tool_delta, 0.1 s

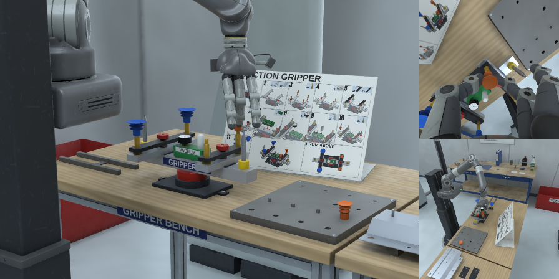R 70 366 1750, 3 99 -12, 12 -12 -99, 19, tips 0 -22 175, 30 94 176, 0 20 177, -30 95 176. Base. Camera 555, 0 24 97, 100 1 0

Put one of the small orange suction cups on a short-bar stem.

R500499504500500500485t500528487i500500500m500455475r500500500 B500500500
